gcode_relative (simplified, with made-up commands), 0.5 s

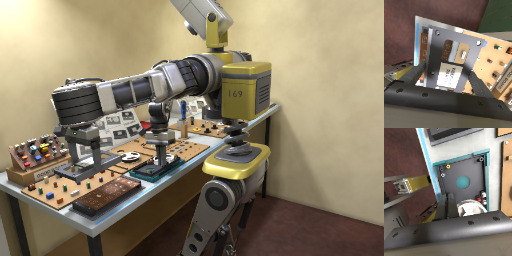R 237 81 848, -12 11 -99, 99 1 -12, 4. L 326 353 931, 0 0 -100, 100 0 0, 101. Base. Camera -421 881 1304, 52 -80 -30, -84 -54 -2

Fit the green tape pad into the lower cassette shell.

T1 G91 G1 X3.5 Y-3.8 Z-0.9 A0.0 B0.0 C0.0 S0.0
T2 G91 G1 X0.0 Y0.0 Z0.0 A0.0 B0.0 C0.0 S95.0
